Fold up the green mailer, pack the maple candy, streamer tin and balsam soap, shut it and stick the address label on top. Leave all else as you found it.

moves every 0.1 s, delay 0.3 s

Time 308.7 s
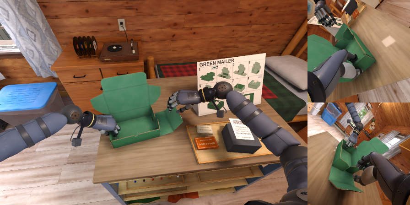C546 R523627356455588513411456492021t515529624i521565625m504564626r488565622l472566609e602604287 L445649337496599515402499479004t515460625i523441624m506443623r490457555l478458551e378583266 E488546

R485537500500495502500t500502500i500499500m500499500
R484527497t500501500
R493511500
hold
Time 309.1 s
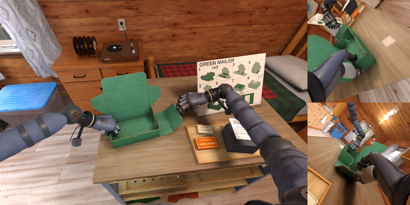C546 R531637361441581502422444474013t515532625i521560625m504561625r488561622l472563609e592606295 L445649337496599515402499479004t515460625i523441624m506443623r490457555l478458551e378583266 E488546

Ri500501500
R499500501
hold
Rt500506500i500496500m500494500r500495500l500495500
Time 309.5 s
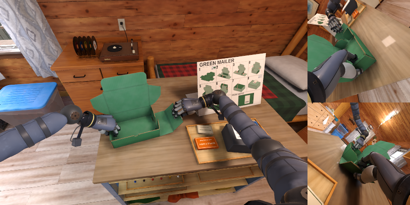C546 R528644360442581502422444473012t515533625i521560625m504560626r488561622l472563609e588608295 L446649337496599515402499479004t515460625i523441624m506443623r490457555l478458551e378583266 E488546

hold
Rt500506500i500495500m500494500r500494500l501495500
Rt500506500i500495500m500494500r500494500l501495500
Rt500503499i500495500m500498499l500495500
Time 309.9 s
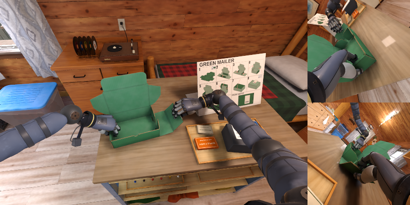C546 R528644360442581502422444473010t515534625i521560625m504559626r488560622l472561609e589608295 L446649337496599515402499479004t515460625i523441624m506443623r490457555l478458551e378583266 E488546

Rt500503499i500497500m500498499r500495500l500495500
Rt501511496i500497498m500497498r500496499l500496500
Rt502519493i500494497m500495498r500497499
Rt502524490i499491496m500494497r501497498
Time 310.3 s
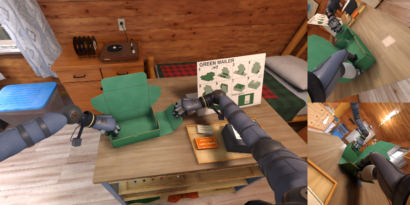C546 R528644360442581502421444473000t515539625i521554626m504553626r488553622l472554609e589608295 L445649337496599515402499479004t515460625i523441624m506443623r490457555l478458551e378583266 E488546

Rr501496498
Rt502522491m501494497
R499500501499500500500i500491496r500496498
hold
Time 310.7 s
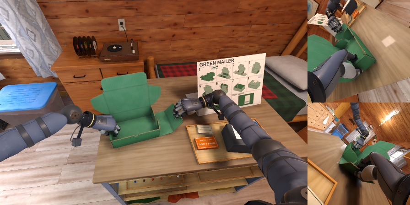C546 R528644360442581502422444473000t515540624i521554625m503553626r487551622l472550609e589608295 L445649337496599515402499479004t515460625i523441624m506443623r490457555l478458551e378583266 E488546

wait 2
R493501500501501492500
R488501498503502485500
R486499497504503482500
R486499497504504482500e512490500
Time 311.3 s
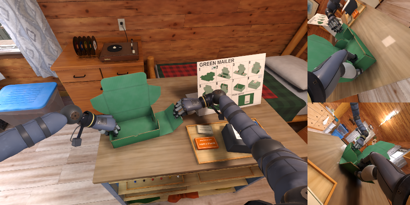C546 R528644360443582502421445473000t515540625i521553625m504553626r487551622l472550609e589608295 L446649337496599515402499479004t515460625i523441624m506443623r490457555l478458551e378583266 E488546

R487499498503504482500i499492497l501498499
R487499498503504482500
R485500498504503482500
R484501497504503482500
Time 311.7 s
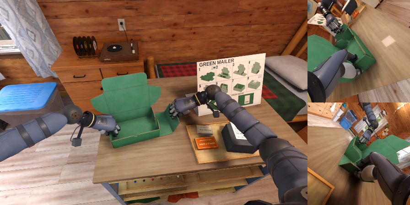C546 R523644359466594509408470474000t515540625i521553625m504553625r487552622l472551610e593606294 L445650337495599515402499479004t515460625i523441624m506443623r490456555l478458551e378583266 E488546

R484502497503504482500
R484503498503504482500i500495498m500496498
R483505497503504482500
R482507497503504482500
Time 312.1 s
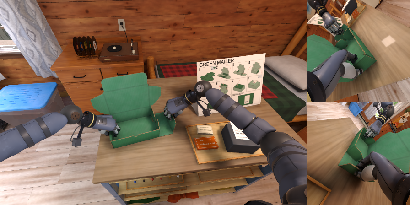C546 R519644358493598516403497476000t514539625i520552624m504552625r487552622l472551609e593602297 L445650337495599515402498479004t515460625i523441624m506443623r490456555l478458551e378583266 E488546

R482510497503504482500i500497499r502495498
R482513497503505482500
R483515498503505484500t504525490m500498499
R487514499502504487500i500499499r500496498
